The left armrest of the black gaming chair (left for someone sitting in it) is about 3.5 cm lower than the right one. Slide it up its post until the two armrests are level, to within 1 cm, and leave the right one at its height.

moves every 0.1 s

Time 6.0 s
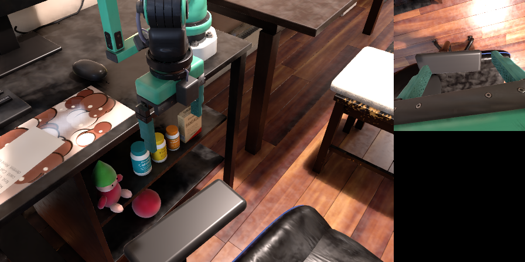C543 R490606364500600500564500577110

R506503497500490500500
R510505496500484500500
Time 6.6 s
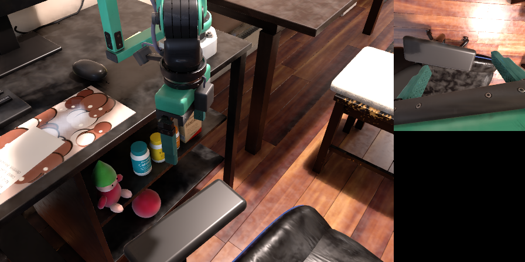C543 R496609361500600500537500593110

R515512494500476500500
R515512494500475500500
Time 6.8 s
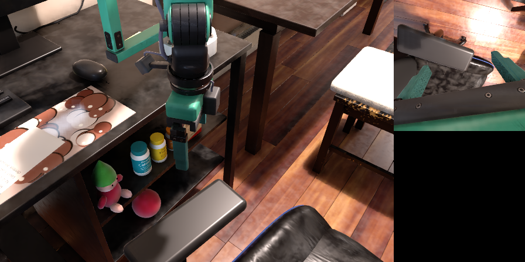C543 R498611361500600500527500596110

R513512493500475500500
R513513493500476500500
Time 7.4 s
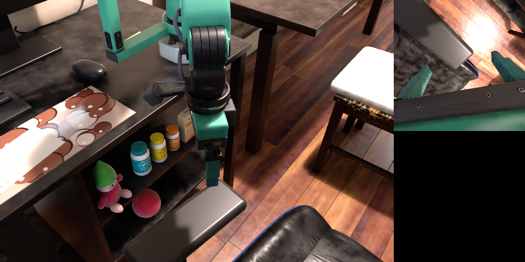C543 R505619357500600501481500598110

R512518495500476500500
R511520495500476500500
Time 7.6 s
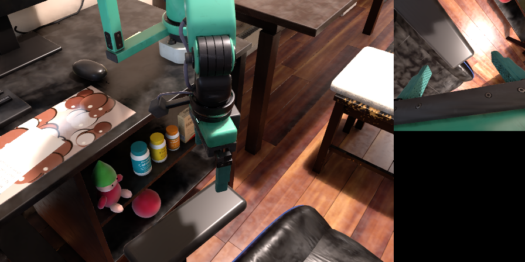C543 R506621356500600500471500596110

R511522495500476500500
R510523495500476500500
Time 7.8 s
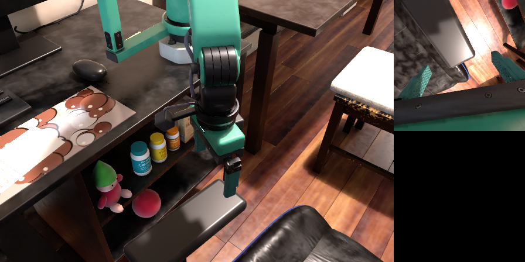C543 R508625355500600501455500589110

R509524496500476500500
R507521496500480500500
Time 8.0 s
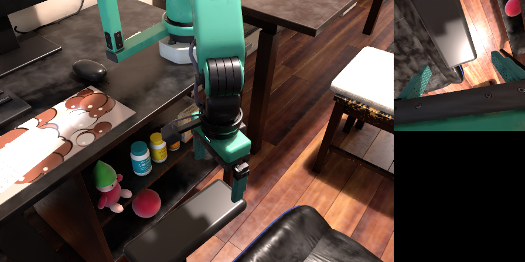C543 R510629355500600501443499582110

R505517497499484500500
R503510498499490500500
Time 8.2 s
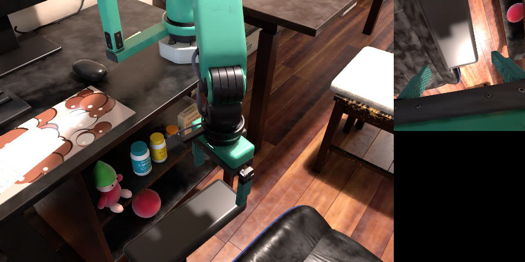C543 R511632354500600500436500577110

hold
hold
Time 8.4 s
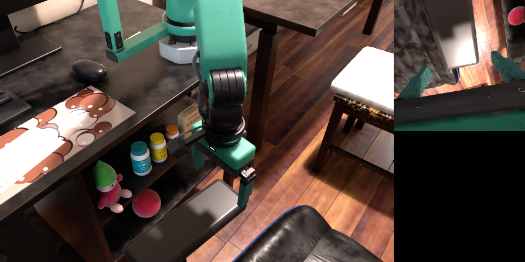C543 R511633354500600500434500575110

hold
hold
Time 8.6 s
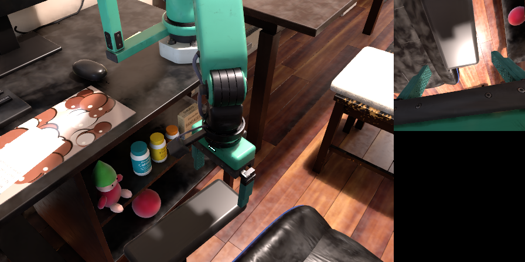C543 R511633354500600500434500575110

hold
hold
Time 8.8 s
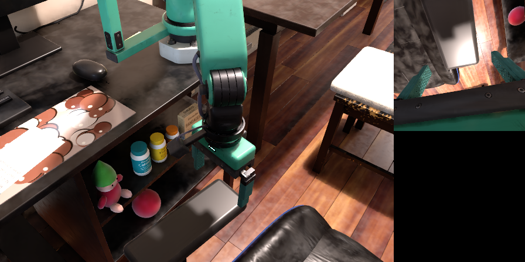C543 R511633354500600500434500575110

hold
hold
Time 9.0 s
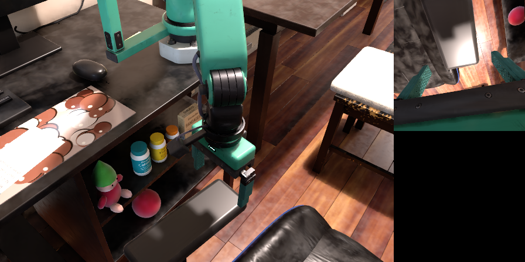C543 R511633354500600500434500575110

hold
hold
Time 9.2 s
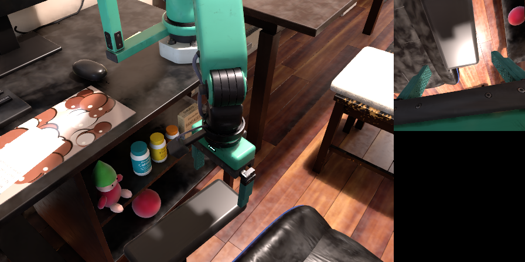C543 R511633354500600500434500575110

hold
hold
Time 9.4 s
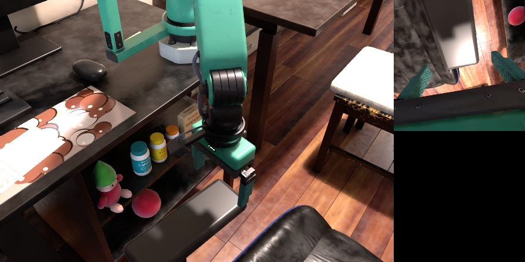C543 R511633354500600500434500575110

hold
hold
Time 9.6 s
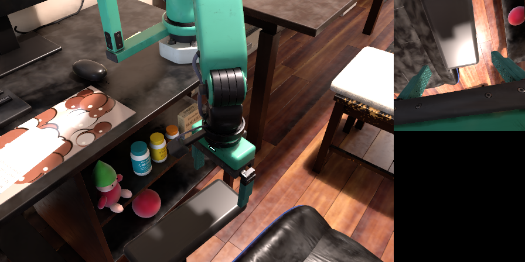C543 R511633354500600500434500575110

hold
hold
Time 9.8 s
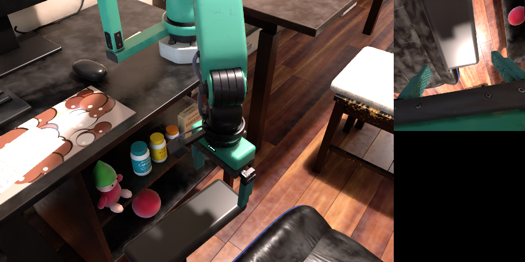C543 R511633354500600500434500575110

hold
hold
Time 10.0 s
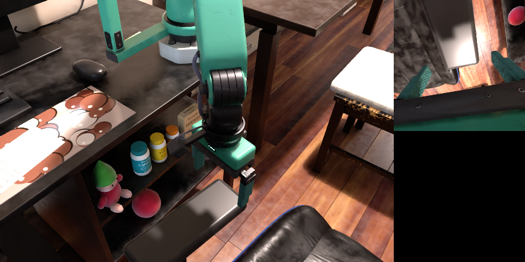C543 R511633354500600500434500575110

R496514497
R492529493
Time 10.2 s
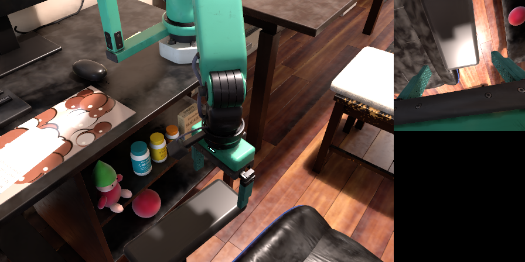C543 R510635354500600500434500575110

R489545490
R489550490
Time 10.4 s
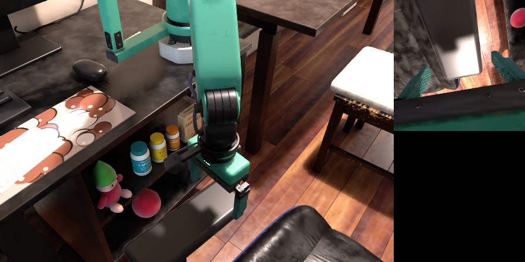C543 R508642352500600500434500575110

R493548493
R496540496
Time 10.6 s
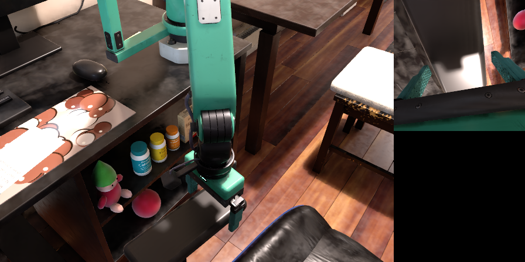C543 R507650351500600500434500575110

R499528498
R499518500
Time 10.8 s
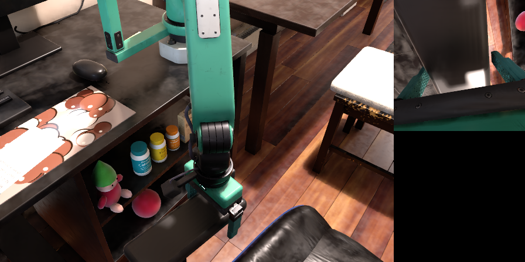C543 R507655350500600500434500575110

hold
R500504501
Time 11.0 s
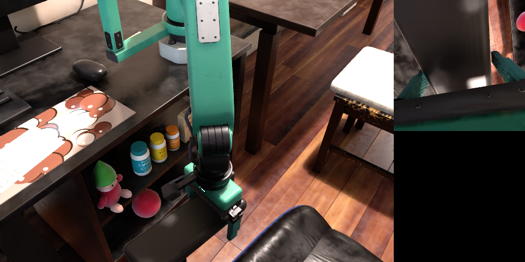C543 R507656351500600500434500575110

hold
R500500500500500500460
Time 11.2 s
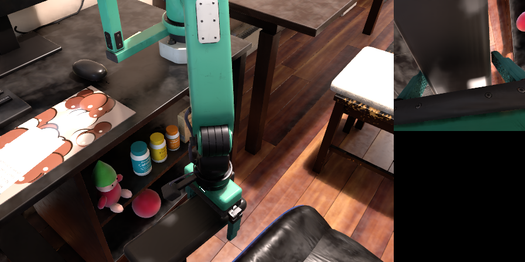C543 R507656351500600500434500575110

R500500500500500500460
R500500500500500500460
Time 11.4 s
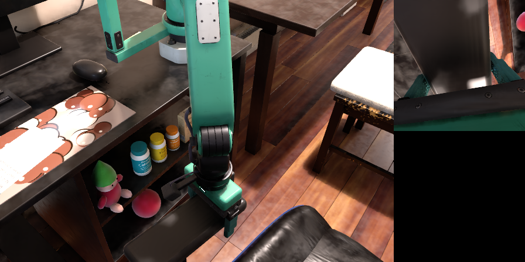C543 R507656350500600500434500575090

R500500500500500500460
R500500501501500500490
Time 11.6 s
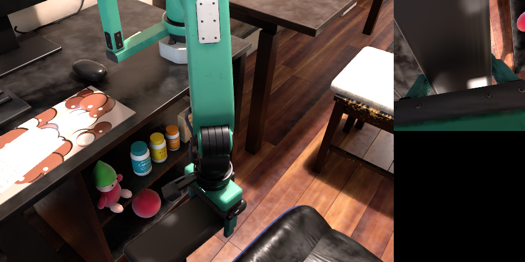C543 R507656350500600500434500575090

R500500501501500500490
R500500501501500500490
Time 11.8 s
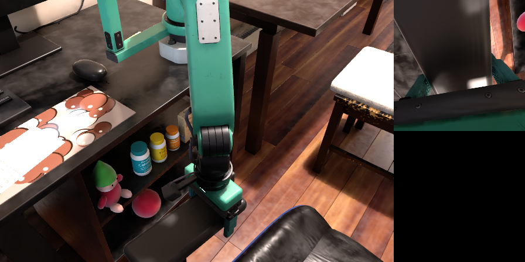C543 R507656350500600500434500575090

hold
hold
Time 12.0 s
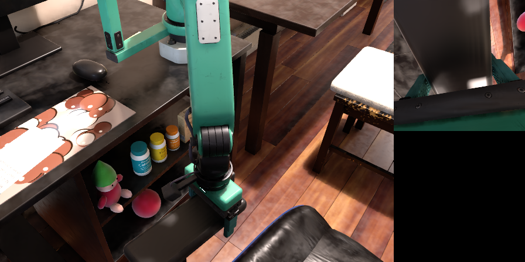C543 R507656350500600500434500575090

hold
hold
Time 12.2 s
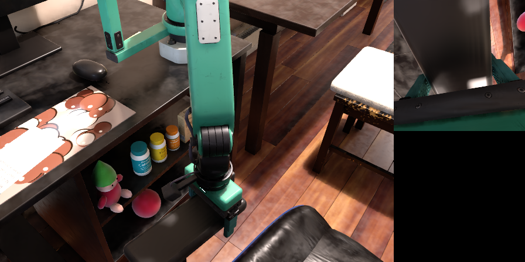C543 R507656350500600500434500575090

hold
hold
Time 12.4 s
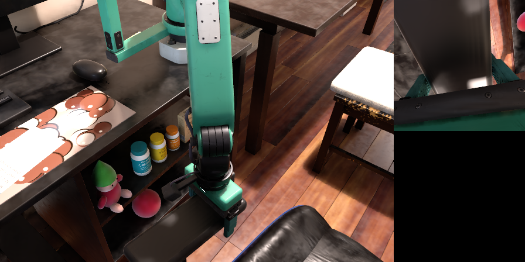C543 R507656350500600500434500575090

hold
hold
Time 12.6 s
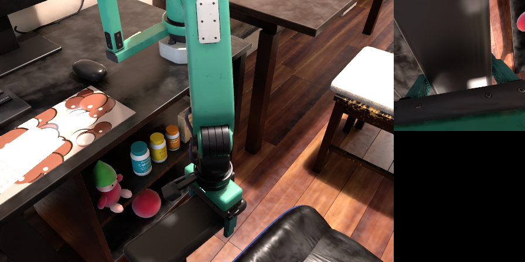C543 R507656350500600500434500575090

hold
hold
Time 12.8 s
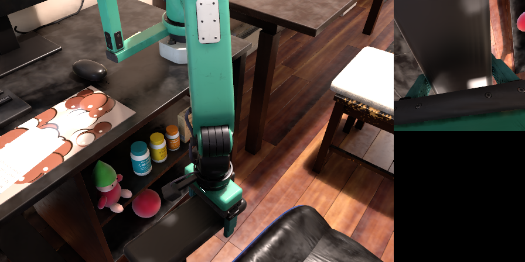C543 R507656350500600500434500575090

hold
hold
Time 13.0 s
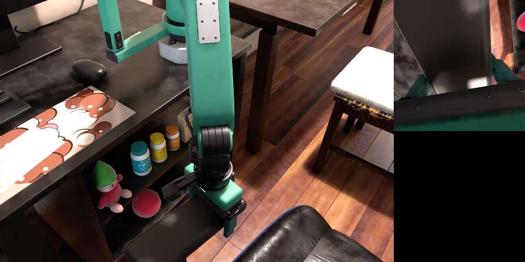C543 R507656350500600500434500575090

hold
R500495501
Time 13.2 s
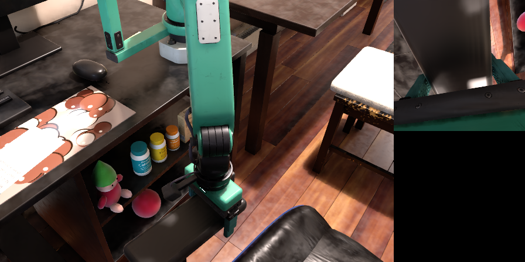C543 R507656350500600500434500575090

R500489500
R500481501
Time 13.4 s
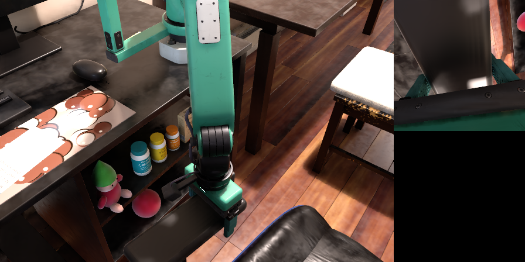C543 R507656350500600500434500575090

R500473501
R500471501
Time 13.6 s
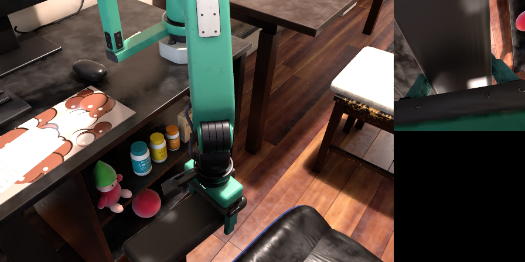C543 R507653350500600500434500575090

R499474501
R499480501
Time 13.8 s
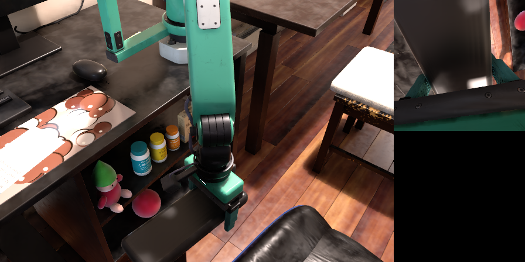C543 R507651350500600500434500575090

hold
hold
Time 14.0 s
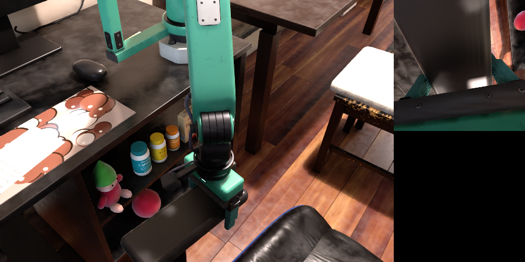C543 R507649350500600500434500575090

hold
hold
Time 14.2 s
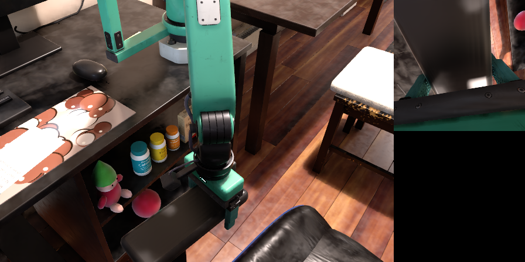C543 R507649350500600500434500575090

hold
hold
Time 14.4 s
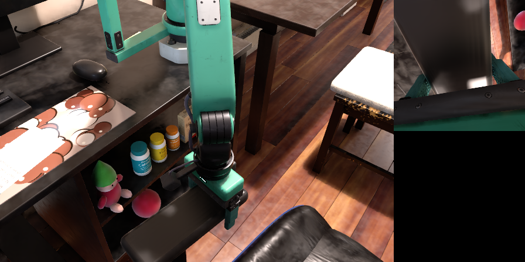C543 R507649350500600500434500575090

hold
hold
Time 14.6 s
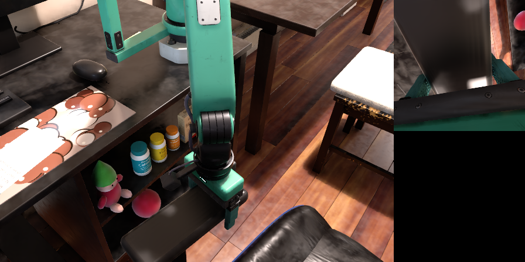C543 R507649350500600500434500575090

hold
hold
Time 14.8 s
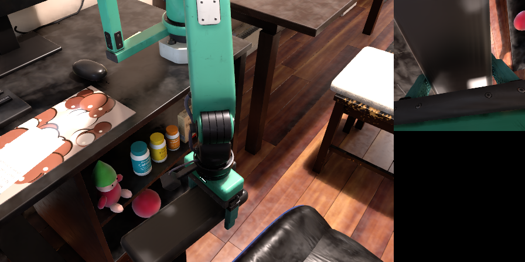C543 R507649350500600500434500575090

hold
hold
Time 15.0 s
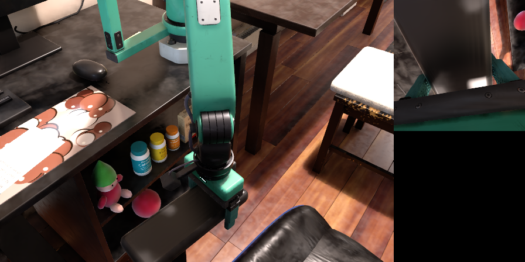C543 R507649350500600500434500575090

hold
hold
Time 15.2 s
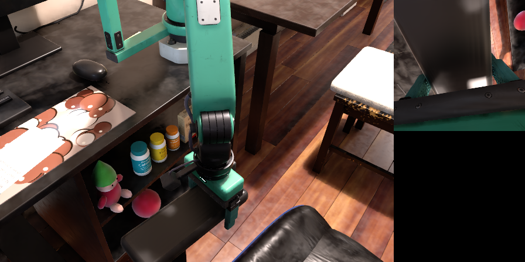C543 R507649350500600500434500575090

hold
hold
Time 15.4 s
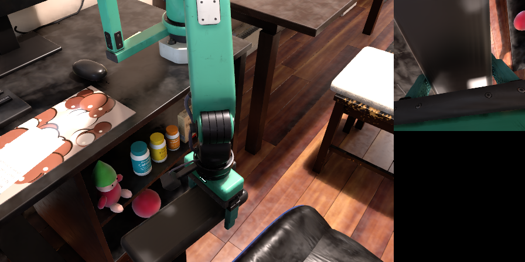C543 R507649350500600500434500575090

hold
hold
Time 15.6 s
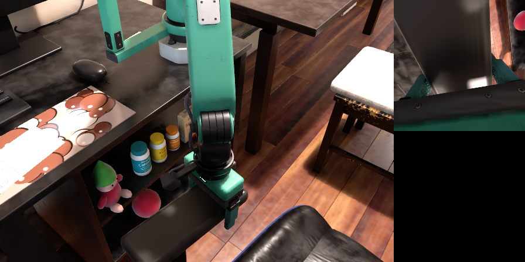C543 R507649350500600500434500575090

R499489501
R499487501
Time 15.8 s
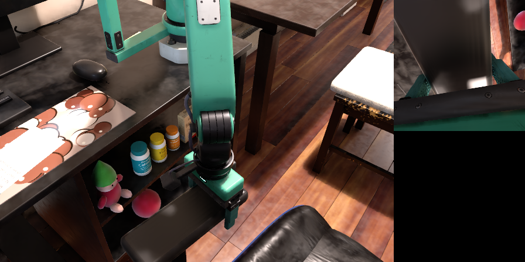C543 R507649350500600500434500575090

R499486501
hold
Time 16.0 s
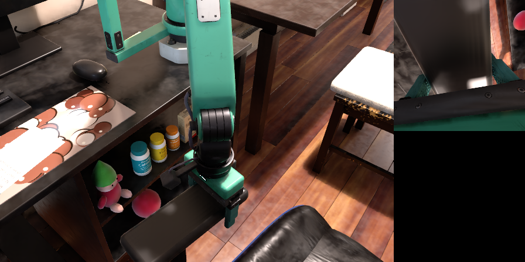C543 R507648350500600500434500575090

hold
hold
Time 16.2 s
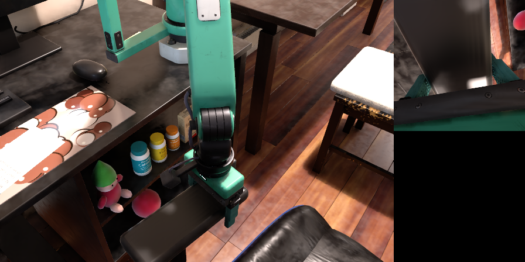C543 R507647350500600500434500575090

hold
hold
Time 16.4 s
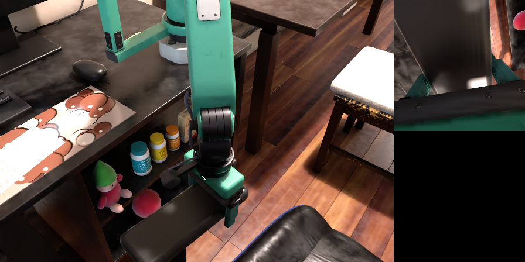C543 R507647350500600500434500575090

hold
hold
